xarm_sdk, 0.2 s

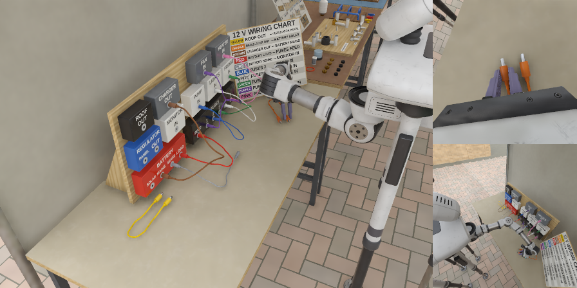R 605 -328 15, -29 38 -88, 80 60 0, 16. Base. Camera 145 1166 1051, 39 -69 -61, -88 -46 -4
arm.set_servo_cartesian([605.0, -327.8, 15.3, 180.0, -28.4, 126.9])
arm.set_gripper_position(122)
base.move(0.0, 0.0, 0.0)

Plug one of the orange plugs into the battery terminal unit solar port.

arm.set_servo_cartesian([603.6, -326.7, 27.8, 180.0, -28.4, 125.4])
arm.set_gripper_position(0)
